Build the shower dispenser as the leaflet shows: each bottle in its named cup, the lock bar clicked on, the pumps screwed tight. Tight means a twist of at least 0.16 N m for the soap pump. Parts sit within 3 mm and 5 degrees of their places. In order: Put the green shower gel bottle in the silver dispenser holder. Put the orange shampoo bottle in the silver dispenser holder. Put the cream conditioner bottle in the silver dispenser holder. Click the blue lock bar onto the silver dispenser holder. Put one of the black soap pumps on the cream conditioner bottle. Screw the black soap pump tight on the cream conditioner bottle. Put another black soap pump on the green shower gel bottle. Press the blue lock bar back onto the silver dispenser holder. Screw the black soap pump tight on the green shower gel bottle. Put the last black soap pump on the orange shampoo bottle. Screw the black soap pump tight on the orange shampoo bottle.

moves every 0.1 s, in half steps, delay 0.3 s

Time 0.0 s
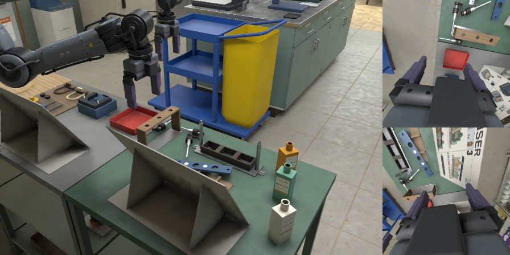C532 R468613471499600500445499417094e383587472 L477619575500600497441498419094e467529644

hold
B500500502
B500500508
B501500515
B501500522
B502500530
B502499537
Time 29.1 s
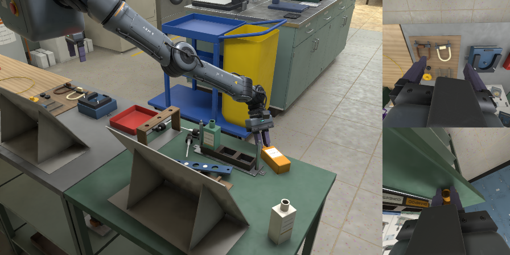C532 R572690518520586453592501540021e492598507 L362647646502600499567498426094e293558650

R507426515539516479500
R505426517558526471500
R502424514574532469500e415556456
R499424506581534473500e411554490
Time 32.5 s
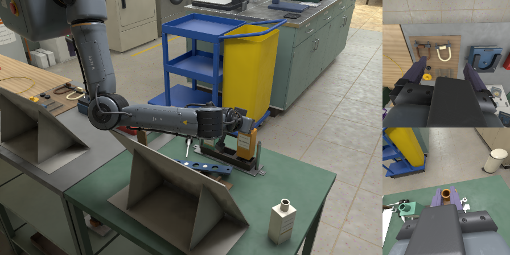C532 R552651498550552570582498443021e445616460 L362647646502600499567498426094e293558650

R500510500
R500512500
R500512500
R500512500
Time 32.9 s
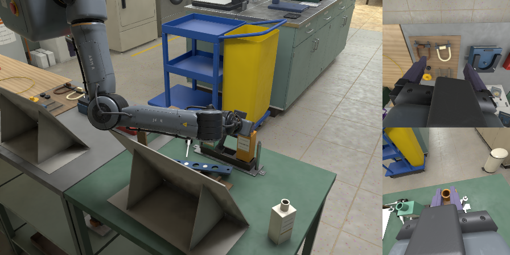C532 R552654498550552570582498443021e445616459 L362647646502600499567498426094e293558650

R500512500
R500512500
R500512500
R500510500
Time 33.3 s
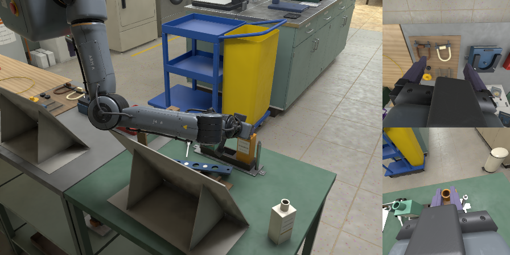C532 R552656498550552570582498443021e445616460 L362647646502600499567498426094e293558650

R500510500
R500512502
R500512500
R500510500
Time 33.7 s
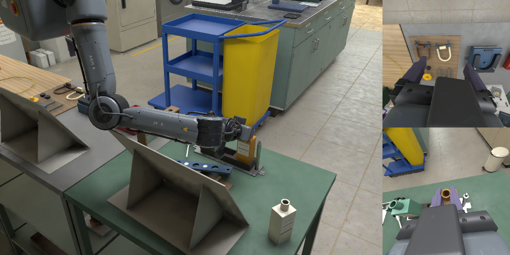C532 R552659498550552570582498443021e445616460 L362647646502600499567498426094e293558650

R500508500
hold
R500500500
hold
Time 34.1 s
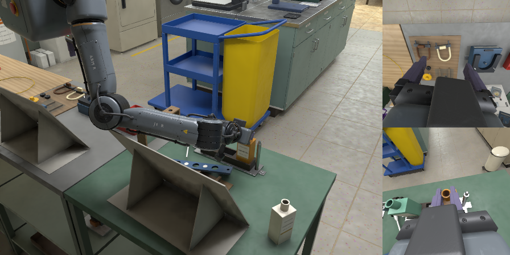C532 R552661498550552570582498443021e445616460 L362647646502600499567498426094e293558650

hold
hold
hold
hold
R500500502500500500519
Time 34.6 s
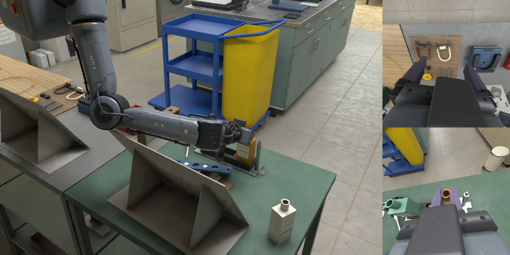C532 R552661498550552570582498443021e445616460 L362647646502600499567498426094e293558650

hold
hold
hold
hold
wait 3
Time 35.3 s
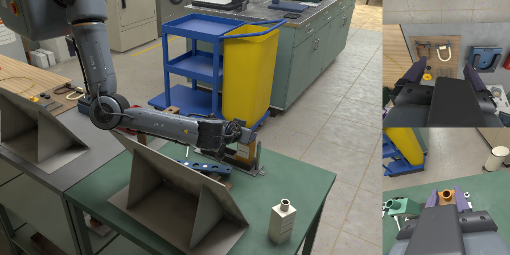C532 R552661499550552570582498443040e445616460 L362647646502600499567498426094e293558650

R502486500491500506500
R506468499482500513532
R516444489472502523500e545466457
R524426473466504535500e580428423
R531422446464508539500e605400416
R535430421466514539500e613390437
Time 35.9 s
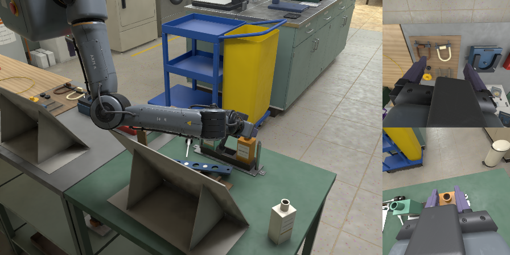C532 R553656499546561564582499443040e447615459 L362647646502600499567498426094e293558650

R533450399471516534500e591380443
R530472383476518527500e566370439
R524498374481518520500e539382446
R520516374486516511500e519406460
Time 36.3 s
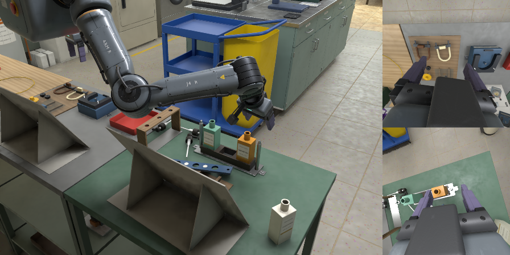C532 R561639482527588540575506434072e471589440 L362647646503600499567498426094e293558650

R517530379491516504500e506444477
R515540379492516499500
R511546380493514495500
R508546385495514493500
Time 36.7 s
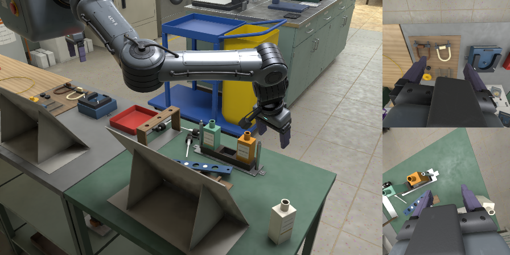C532 R566642454523594527565506424072e477569431 L362647646503600499567498426094e293558650

R506544399497512494500
R510536417497510494500
R507526440497508494500
R503520459
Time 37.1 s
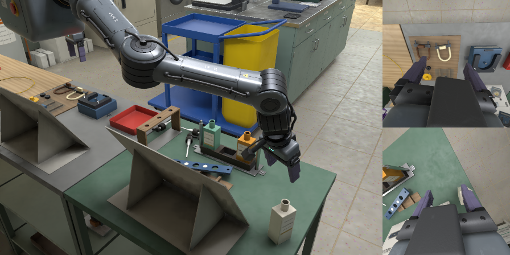C532 R567651429528594521557501418072e478568431 L362647646502600499567498426094e293558650

R499514474500504498500
R501508484
R500508488
R501502494
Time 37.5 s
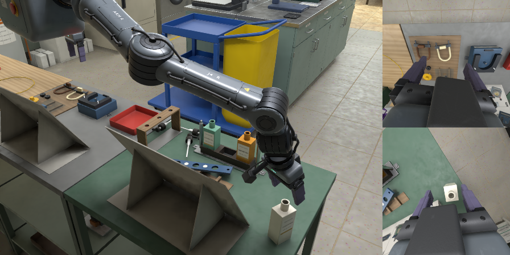C532 R568656419531593519553499415072e481568433 L362647646502600499567498426094e293558650

R502500498
hold
R500500500
hold
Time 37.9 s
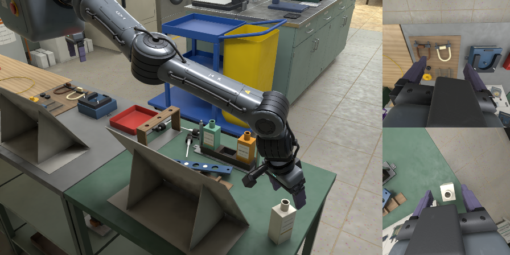C532 R568657417532593518553499415072e482568434 L362647646502600499567498426094e293558650

hold
R500512500
R500526498
R498538500
R498546502
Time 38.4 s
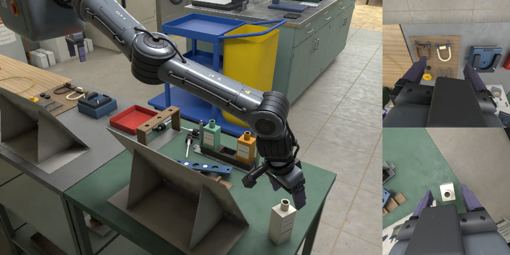C532 R568657417532593518553499415072e482568434 L362647646502600499567498426094e293558650

R496546503
R500540500
R501536496
R501532496
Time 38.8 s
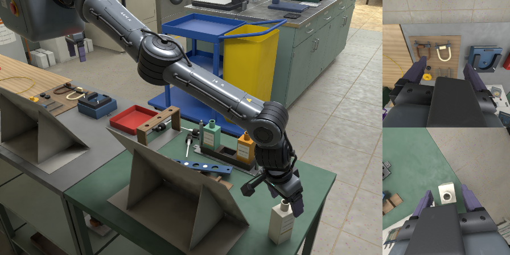C532 R567666417532593518553499415072e487572441 L362647646502600499567498426094e293558650

R497530496498500500460
R500524498498500500460
R500514500500500500460
hold
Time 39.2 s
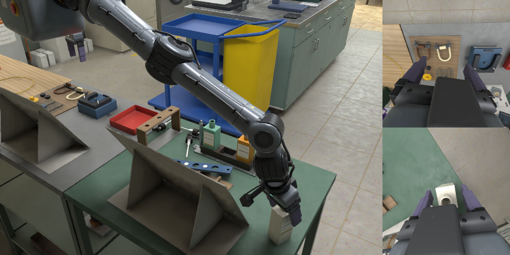C532 R568672417532593519553499415072e490574446 L362647646502600499567498426094e293558650

hold
R500500500498500500460
R500502500498500500490
R500502500500500500490
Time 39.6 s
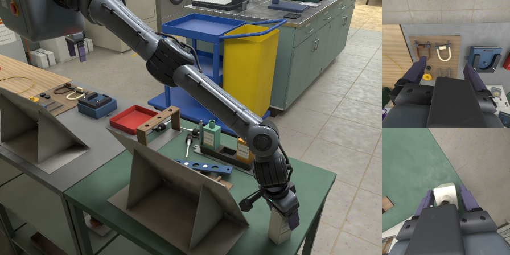C532 R567676417532593518553499415058e490576447 L362647646502600499567498426094e293558650

R500502500500500500490
hold
hold
hold
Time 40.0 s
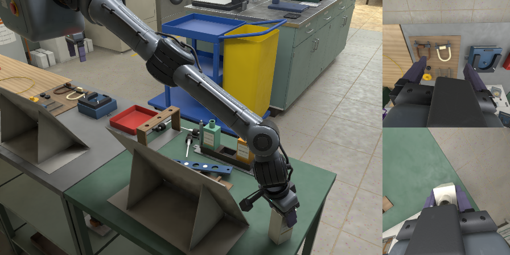C532 R567676417532593518553498415046e490576447 L362647646502600499567498426094e293558650

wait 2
R500498500 L500496500
R500490500e500488500 L500488500e500488500
R500476500e500476502 L500476500e500476500
R500462500e500464500 L500466500e500464500
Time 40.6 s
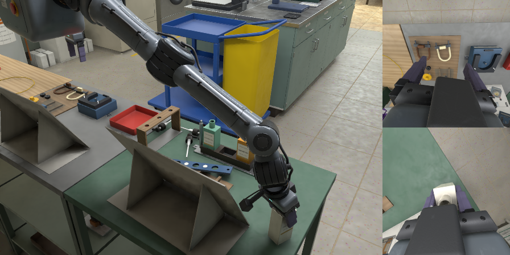C532 R567676417532593518553498415046e490576447 L362647646502600499567498426094e293558650

R500454500e499456496 L500456500e500456500
R498448500e499452494 L500448500e500452502
R498454500e499456496 L500454500e500456500
R500458500e500458498 L500458500e500458500
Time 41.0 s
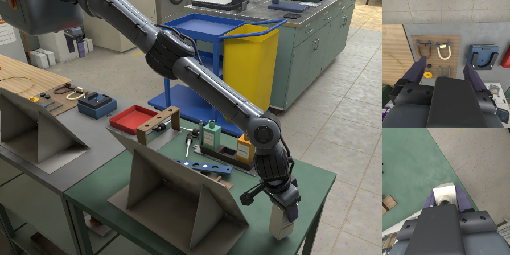C532 R568668417532593518553498415046e490568447 L362639646502600499567498426094e293550650

R500460500e500460500 L500462500e500462500
R500460500e500460500 L502462500e500462500
R500462500e500460500 L502462500e500462500
R500458500e500458500 L500458500e500458500
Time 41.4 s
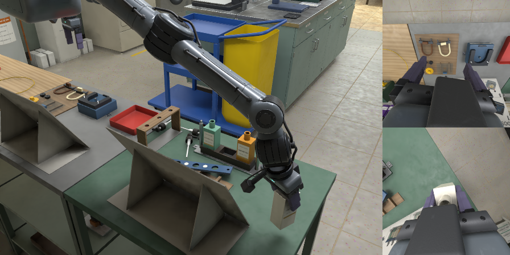C532 R567658417532593518553498415046e490558446 L362629646502600499567498426094e293540650

R500460502e500460500 L500460500e500458500
R500460500e500460500 L500460500e500460500
R500460500e500460500 L500460500e500460500
R500458500e500460500 L500460498e500460500
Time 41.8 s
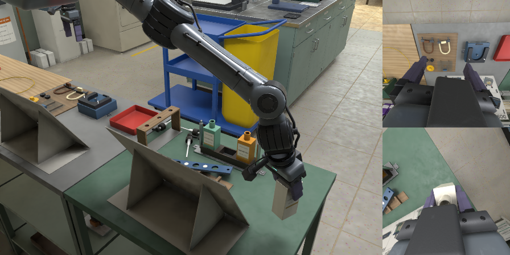C532 R567649417532593518553498415046e490549446 L362620646502600499567498426094e293531650

R500464500e500462502 L500464500e500464500
R500474500e501468508 L500472500e500470498
R500484502e501480506 L500486500e500482498
L500496500
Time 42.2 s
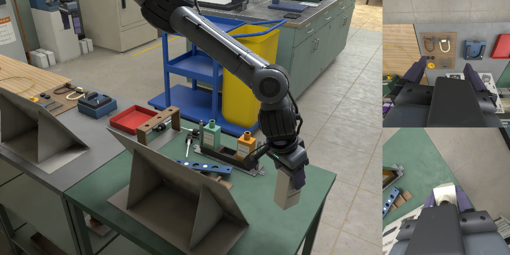C532 R568641417532593518553498415046e490543446 L362612646502600499567498426094e293524650

R500500498
hold
hold
hold
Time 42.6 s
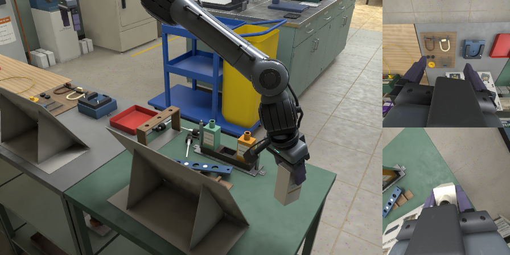C532 R567639417532593518553498415046e490538447 L362610646502600499567498426094e293520650

R491494494500502500500
R480490489
R477498498502502502500e482500479
R482504511502504502500e475508476
R485496507500504502500e469508475
